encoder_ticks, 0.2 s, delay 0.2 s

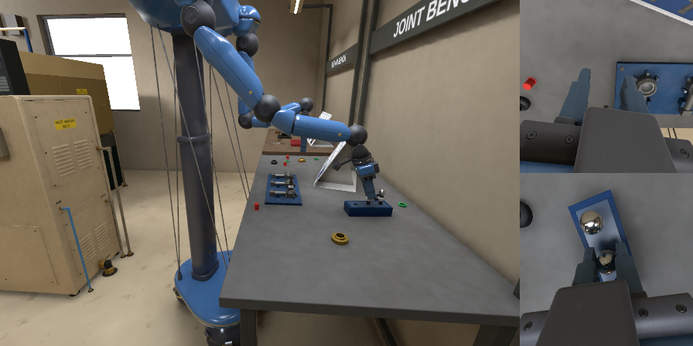R joints -9 34 47 0 -61 0, 687 -115 78, 34 5 -94, 16 -99 0, 23. L joints 5 -7 118 0 -111 0, 383 241 147, 0 0 -100, 9 -100 0, 38. Torso joints 842. Base. Camera 568 -1009 424, -31 90 -31, 95 33 0
1941,2431,2587,2047,1353,2050,23,2104,1969,3390,2049,787,2048,38,842,0,0,2048

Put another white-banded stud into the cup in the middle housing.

1941,2425,2607,2047,1339,2050,0,2107,1970,3390,2063,784,2058,38,842,0,0,2048
